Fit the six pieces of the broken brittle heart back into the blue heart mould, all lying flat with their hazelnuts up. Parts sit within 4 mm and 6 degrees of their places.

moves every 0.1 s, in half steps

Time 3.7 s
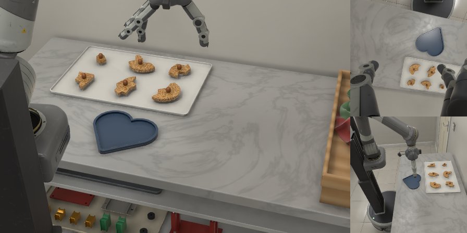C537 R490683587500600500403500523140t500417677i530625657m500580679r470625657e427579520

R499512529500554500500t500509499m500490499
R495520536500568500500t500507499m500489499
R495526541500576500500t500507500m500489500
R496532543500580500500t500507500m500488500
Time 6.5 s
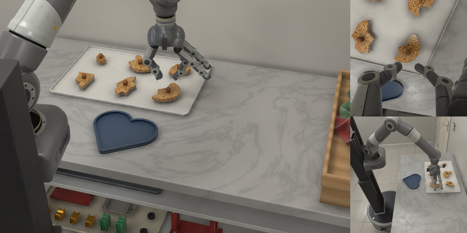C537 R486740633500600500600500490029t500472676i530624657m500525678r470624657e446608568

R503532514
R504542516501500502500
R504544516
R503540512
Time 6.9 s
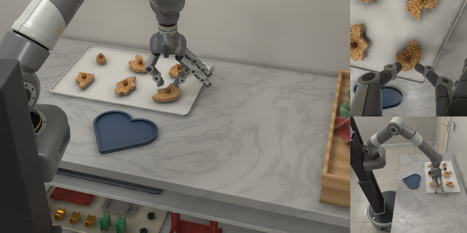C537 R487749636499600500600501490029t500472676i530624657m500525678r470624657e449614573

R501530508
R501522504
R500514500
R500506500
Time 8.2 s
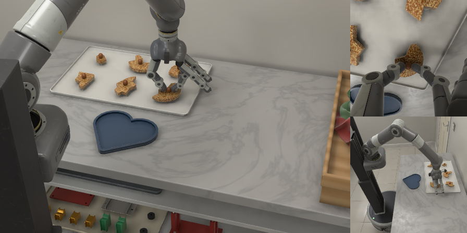C537 R487754637499600500600501490013t500480676i530624657m500516678r470624657e450618575

Rt500501500m500499500
Rt500503499i500499501m500495498r500499501
R500502500t500507497i500494505m500489495r500494505
Rt500510496i500493506m500485494r500493506
R500494500i500492506m500486494r500492506
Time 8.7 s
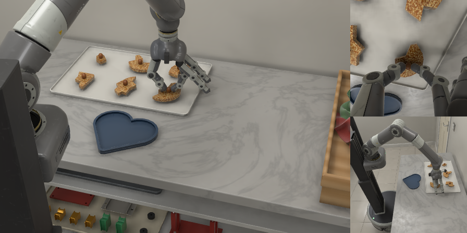C537 R487754637499600500600501490011t500481676i530620661m500515677r470620661e450618575

R499484498i500492506r500492506
R500470500i500492506m500487495r500492506
R500460500i500492505r500492505
R498464501i500492505r500492505
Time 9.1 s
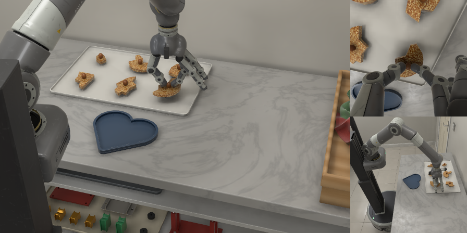C537 R487749637500600500600500490010t500481676i530610668m500515677r470610668e449615573

R497474499i500492505r500492505
R500486500i500492505r500492505
Ri500493504r500493504
hold
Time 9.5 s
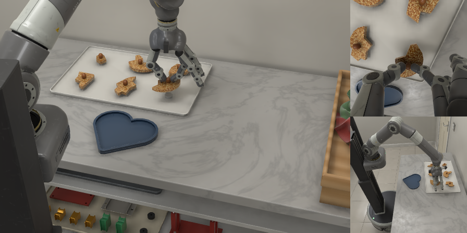C537 R487745637500600500600500490010t500481676i530601674m500515677r470601674e448613572

hold
R498496494500496500500
R493494488500488500500i500498501r500498500
R484492470500468500500e506478472
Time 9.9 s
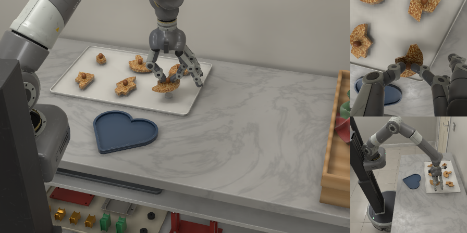C537 R487745636500600500600500494010t500481676i530598675m500515677r470598675e448612571

R475494448500446500500r500498501
R467496429501426502500t500510496r500498501
R460496417500414504500
R456498412499408503500
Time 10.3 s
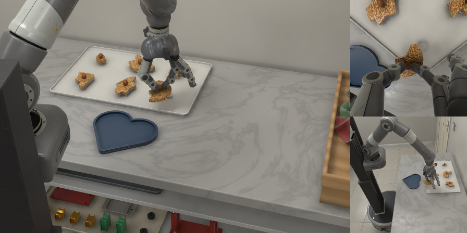C537 R480744622499600500589501546010t500481676i530597676m500515677r470595676e449604560

R456500412499406503500
R456502412497408503500
R457506414497410503500e507478448
R462516427497422503500e510488460
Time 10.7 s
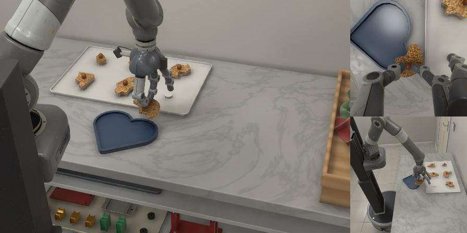C537 R470744602498600498537502593010t500482676i530597676m500515677r470595676e450597547

R468524442496438501500e511498478
R479528463496460501500e511506496
R491528482498480501500
R497520493
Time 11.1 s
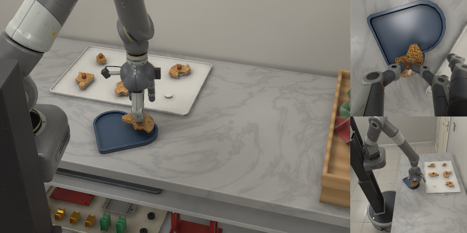C537 R465750593498600496504504600010t500482676i530597676m500515677r470595676e452597545

R499510498
hold
hold
hold
R498502501
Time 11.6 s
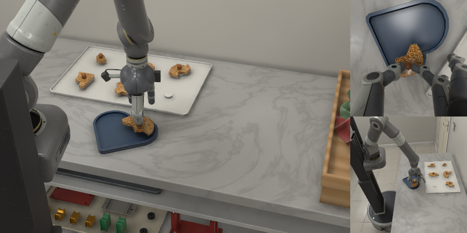C537 R465751593498600496504504600010t500482676i530597676m500515677r470595676e452598546

R498506501502500499500
R498512501
R500514500
R500512500
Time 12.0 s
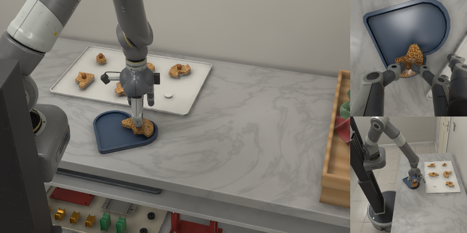C537 R465754593499600497504503600010t500482676i530597676m500515677r470595676e453599547

R503510501
R503506501
R505502502
R505500502
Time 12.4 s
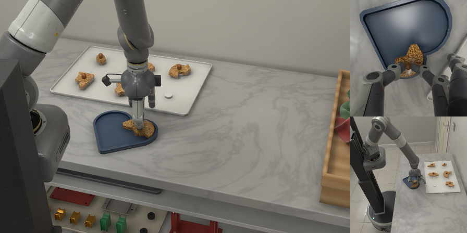C537 R465755593499600497504503600010t500482676i530597676m500515677r470595676e454600548

R505500502
R503502501
hold
hold
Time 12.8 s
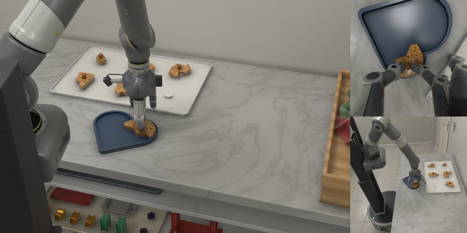C537 R466756594499600497504503600010t500482675i530597676m500515677r470595676e454601548

hold
R502498499t500505499m500493498
Rt500499500m500499500
R500496500t500498500m500501500
R500496500t500497500m500503500
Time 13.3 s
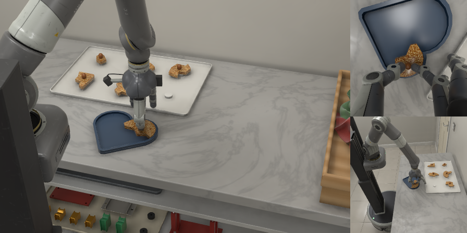C537 R466755594499600497504503600013t500480676i530597676m500516678r470595676e454600548

Rt500497499m500504499
Rt500496500i500508496m500505500r500508496
R500500500i500516491m500505500r500517491
Ri500520487r500517490
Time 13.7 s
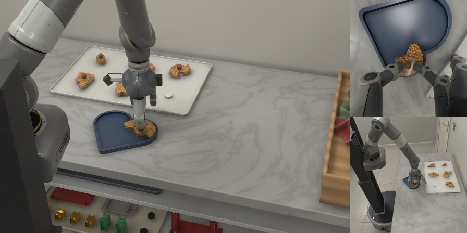C537 R466755594499600497504503600021t500477676i530605672m500521678r470603672e454600548

R500498500t500496500i500515489m500504500r500516489
R500492500t500497500i500509492r500514489
R500480500i500509492r500511492
R497460503i500508493r500507495
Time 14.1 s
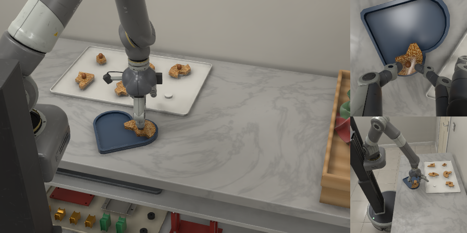C537 R466753594499600497504503600028t500474676i530617664m500525678r470622659e453599547

R494444513500498500500
R486440540500492500500i500506494
R476450568500486500500i500503497
R468470597500480500500i500503497r500501499
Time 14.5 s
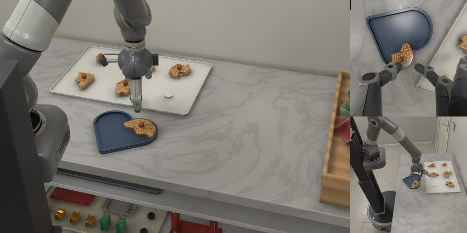C537 R463741602499600498498502600028t500473676i530619662m500525678r470624658e448594545

R460486615500476500500i500503497
R457496623501474502500i500506494e509540565
R455498624502474499500r500502498e508544568
R456500626502474499500i500507494e499548572
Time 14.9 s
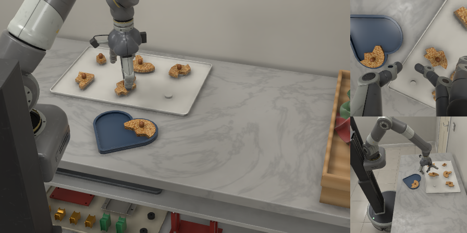C537 R454739628500600497479503598028t500473676i530618663m500525678r470623659e448602559

R454500628502474499500
R456500627502474499500i500504497
R457498625504474500500i500503497
R457500625504474500500
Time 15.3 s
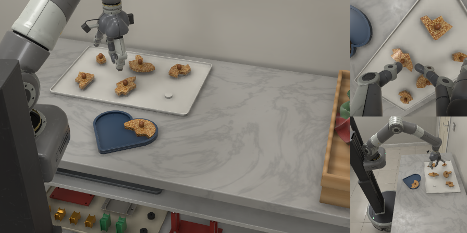C537 R444739656500600498460502592028t500473676i530623658m500525678r470623659e445615576

R457500625504474499500
R458502620504474499500
R459500613503476501500
R465500600502478499500
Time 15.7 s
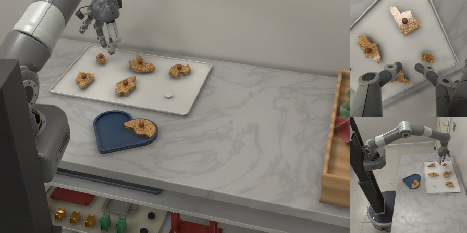C537 R436739680500600498445501583028t500473676i530625657m500525678r470623659e437632593

R470502587504482499500
R479502560504488499500
R491500532504494499500
R501498513
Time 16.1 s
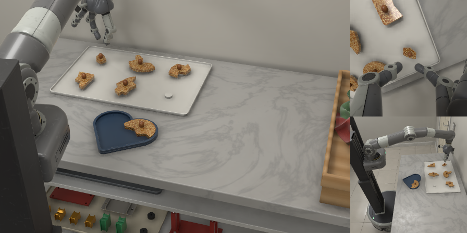C537 R430739696500600499435501576028t500473676i530625657m500525678r470623659e428645601

hold
hold
R497506499
R496516495
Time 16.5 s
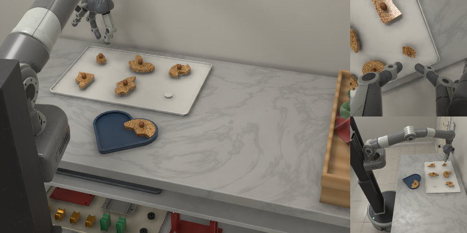C537 R430740697500600500435500576028t500473676i530625657m500525678r470623659e428645601

R493528492501498502500
R491538493e513512499
R491542493
R491542495
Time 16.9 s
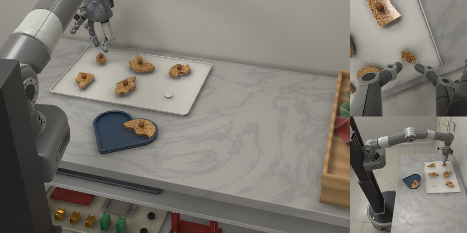C537 R428747695500600500435500576028t500473676i530625657m500525678r470623659e430647601

R492532497
R495526498
R499516498
R502508499
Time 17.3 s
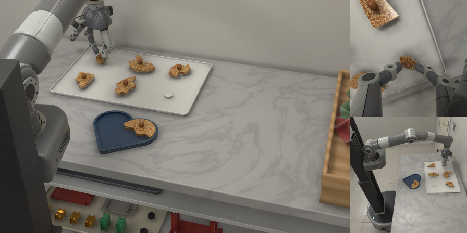C537 R427753695500600500435500576028t500473676i530625657m500525678r470623659e429649602

R502502499
hold
hold
R500502500t500504500m500497500r500502498
R497504499t500505500m500496500
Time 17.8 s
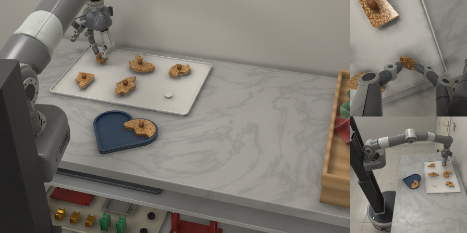C537 R427754695500600500435500576027t500474676i530625657m500524678r470623659e430650602

Rm500496500
R500500500t500505500m500496500
Rt500505500m500496500
Rm500496500
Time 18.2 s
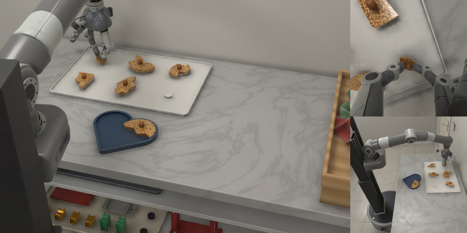C537 R427754695500600500435500576016t500480676i530625657m500519678r470622659e430650602

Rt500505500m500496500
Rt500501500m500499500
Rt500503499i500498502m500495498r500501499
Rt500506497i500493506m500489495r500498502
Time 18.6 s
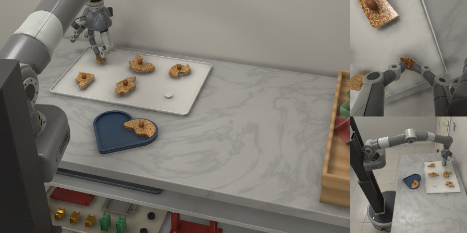C537 R427754695500600500435500576012t500482676i530624658m500517678r470621660e430650602

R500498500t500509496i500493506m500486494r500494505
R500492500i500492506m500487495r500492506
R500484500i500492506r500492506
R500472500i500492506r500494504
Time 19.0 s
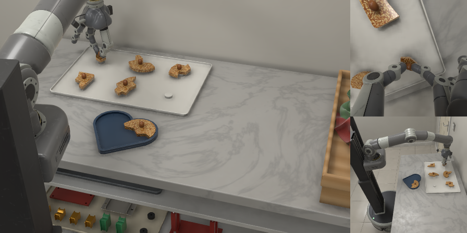C537 R427752695500600500435500576010t500483675i530614666m500516677r470609669e430649602

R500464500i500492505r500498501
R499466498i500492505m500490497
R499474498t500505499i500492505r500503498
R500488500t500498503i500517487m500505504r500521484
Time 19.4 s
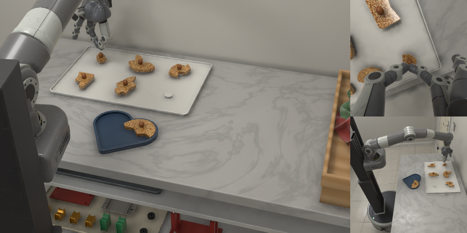C537 R427745694500600500435499576000t500488674i530605671m500508675r470605672e429644601

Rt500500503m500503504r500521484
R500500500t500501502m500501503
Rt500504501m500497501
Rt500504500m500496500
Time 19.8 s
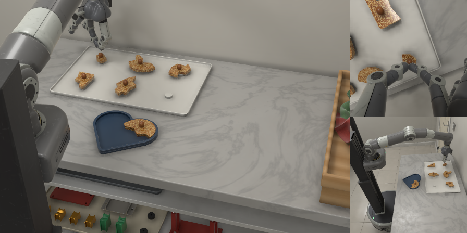C537 R427745694500600500435500576000t500489677i530624657m500510679r470625657e429644601

Rt500499500m500501500
Rt500490500m500509500
Rt500485499m500514499
Rt500486499m500513499
hold
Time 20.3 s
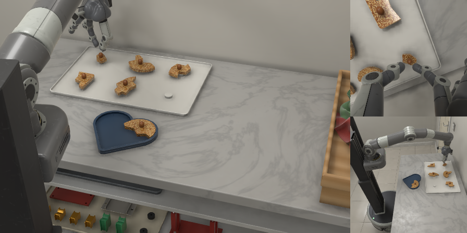C537 R427745695500600500435500576021t500477676i530624657m500521678r470625657e429644601

hold
Rt500498500
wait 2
R501504502
R501510502
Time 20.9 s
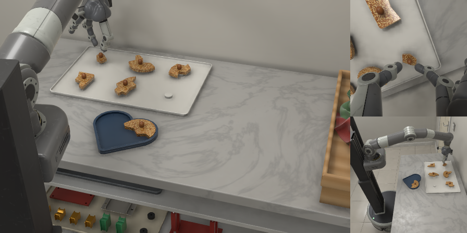C537 R427745695500600500435500576029t500473676i530624657m500525678r470625657e429645601

R499516503
R500522504
R500524504
R500524504
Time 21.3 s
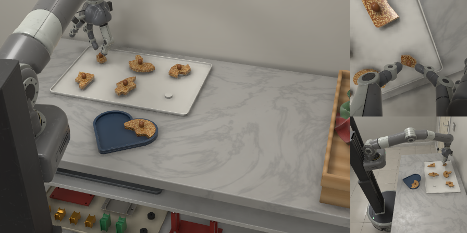C537 R427749695500600500435500576029t500473676i530624657m500525678r470625657e429648602

R501520502
R500516500
R500508500
R500504500
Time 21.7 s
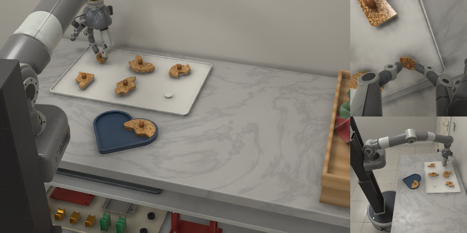C537 R427753696500600500435500576029t500473676i530624657m500525678r470625657e428651603

hold
hold
hold
R500502500t500504500m500496500
R500504500
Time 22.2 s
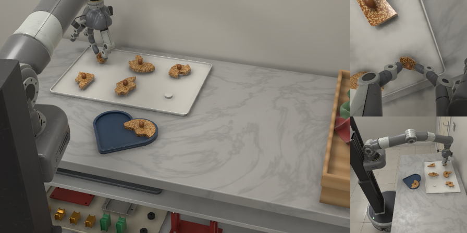C537 R427754696500600500435500576025t500474676i530624657m500523678r470625657e428651603

Rt500504500m500496500
Rt500504500m500496500
Rt500504500m500496500
Rt500504500m500496500
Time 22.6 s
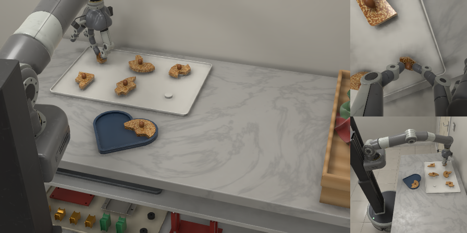C537 R427754696500600500435500576016t500479676i530624657m500518678r470625657e428651603

Rt500504500m500496500
Rt500504500m500496500
Rt500501500m500498500
Rt500504498i500497503m500493497r500498502
Rt500507497i500494505m500488495r500494505
R500492500t500509496i500492506m500486494r500491508
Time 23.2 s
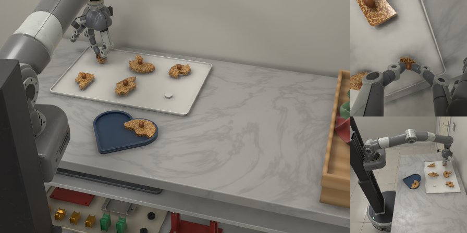C537 R427754696500600500435500576011t500481676i530622659m500516678r470622659e428651603

R500482500t500509497i500492506r500492507
R500470500i500492506r500492506
R500464500i500492505r500492506
R500466500i500492505
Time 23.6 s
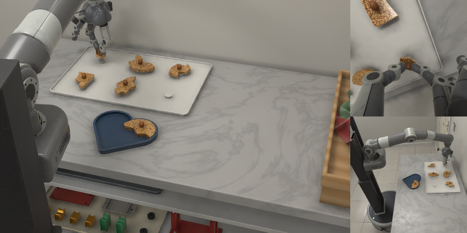C537 R427748696500600500435499576010t500482675i530611667m500515677r470610669e428647602

R500476500i500492505r500498501
R500486500i500492504
Ri500492504
Ri500493504r500497502
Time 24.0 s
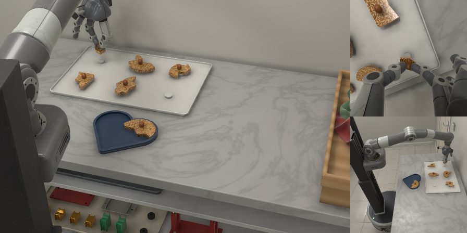C537 R427745696500600500435499576010t500482675i530601672m500515677r470608670e428646602

Rr500495503
Ri500496503r500496502
R502498495499502498500
R506494483499506498500i500497501r500498501e518484491
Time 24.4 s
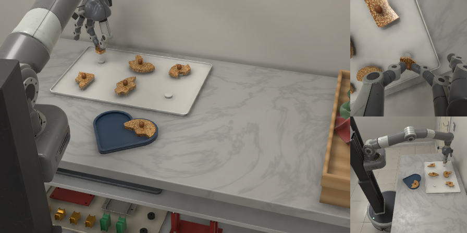C537 R427745695500600500435500576010t500482675i530596676m500515677r470603673e428645601

R513492458500516500500r500496502e536456472
R524492432500528500500
R530494408498538501500
R532496392498544501500r500498501
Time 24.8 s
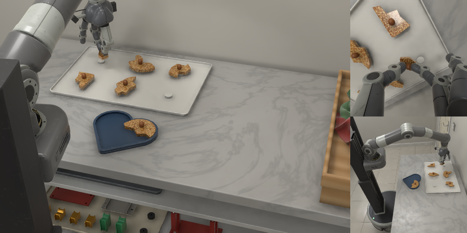C537 R432744682501600500451500587010t500482675i530594676m500515677r470599675e436632593

R536498384498548501500
R536498380496550501500
R537498377496550501500
R539500377496550501500
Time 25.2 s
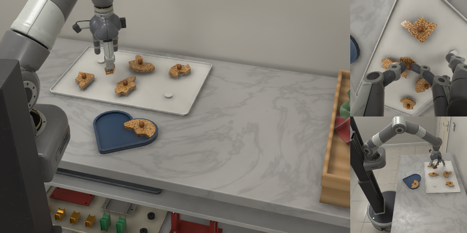C537 R439744656500600499487501599010t500482675i530594676m500515677r470598675e442614578

R541500376496550501500e517444431
R540500374496552501500
R538500375497552503500
R537500377497550503500
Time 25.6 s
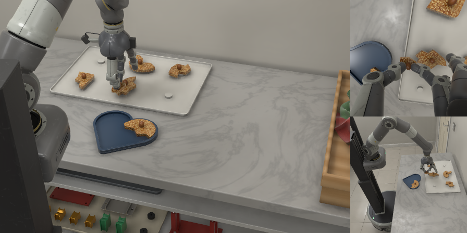C537 R448744628498600499526502596010t500482675i530594676m500515677r470598675e444602562

R539500377496550501500
R539500377498550501500
R537502377498550501500
R536506380497550503500
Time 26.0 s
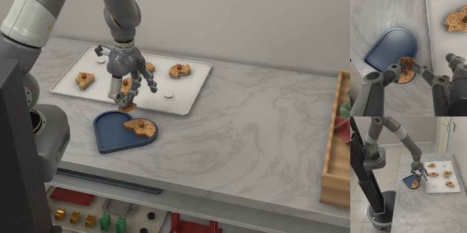C537 R456744604497600499557502582010t500482675i530594676m500515677r470598675e443593548

R534516396499544503500e512488454
R529524415498534501500e518498469
R517528446498522501500
R509526473498512501500
